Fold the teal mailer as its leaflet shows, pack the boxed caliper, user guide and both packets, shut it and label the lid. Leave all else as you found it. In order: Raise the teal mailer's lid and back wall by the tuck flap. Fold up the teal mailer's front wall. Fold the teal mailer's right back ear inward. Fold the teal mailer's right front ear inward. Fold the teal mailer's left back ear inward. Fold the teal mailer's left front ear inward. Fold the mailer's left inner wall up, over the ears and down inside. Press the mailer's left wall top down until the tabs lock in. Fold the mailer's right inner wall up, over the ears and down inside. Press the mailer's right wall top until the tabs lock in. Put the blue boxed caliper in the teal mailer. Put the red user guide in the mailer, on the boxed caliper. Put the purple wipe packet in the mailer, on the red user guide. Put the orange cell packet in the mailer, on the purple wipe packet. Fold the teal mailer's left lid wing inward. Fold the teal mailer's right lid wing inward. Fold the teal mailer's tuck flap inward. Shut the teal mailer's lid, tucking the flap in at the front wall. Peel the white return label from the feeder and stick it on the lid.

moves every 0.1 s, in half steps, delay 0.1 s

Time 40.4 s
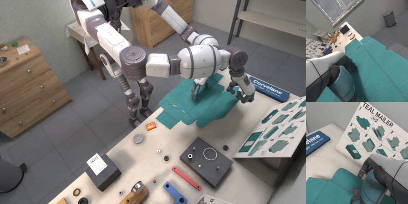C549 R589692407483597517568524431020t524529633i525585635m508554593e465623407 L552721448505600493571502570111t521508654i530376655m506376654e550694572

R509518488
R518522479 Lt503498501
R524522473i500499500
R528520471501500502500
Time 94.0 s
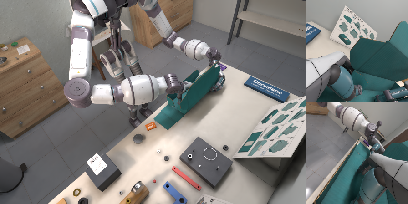C549 R528720434512599491571498570103t518496653i527616656m506623655e399644390 L567716451435540436430500571018t522459652i530421654m506420654e517715595

L513502511t500501500i500500499m500499500
L516500512t500499500i500502499m500501500
L518502513t500499500i500502499m500499500
L522504515t500500499i500502500
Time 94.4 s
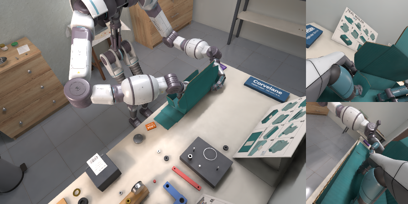C549 R528720434512599492571498570103t518496654i527616656m506623655e399644390 L568716454435541436430500571020t522460652i530419654m506420654e517714597

L534504525t500504500i500498500m500495500
L544502535t500511500i500493500m500492500
L536502528t500512501i500490500m500492501
Ri503508499 Li500494501
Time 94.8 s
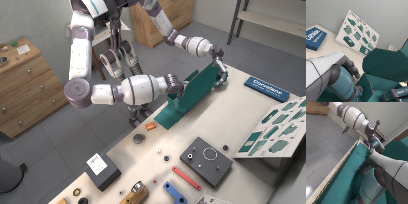C549 R528720434512599492571498570103t518496654i527616656m506623655e399644390 L574716460435541436430500571027t522464652i530417654m506415654e519713600

Rt504497500
Lt500502500
hold
hold
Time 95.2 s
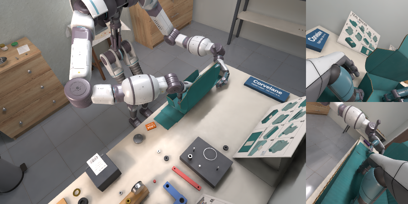C549 R528720435511599491571498570105t517495654i528620655m506623655e400644390 L576716462435540436430500571041t521472653i530411655m506411655e520712601

Ri502503499 L505504497
Rt504498500 L506506494
L506506494
hold
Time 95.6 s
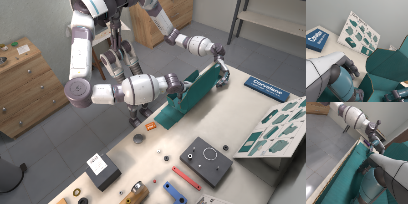C549 R528720435511599491571498570106t517495654i528620655m506623655e400644390 L576717462435540436430500571042t521473653i530411655m506411655e520712601

hold
L488498541
Rt504497499 L472494583
L466494602
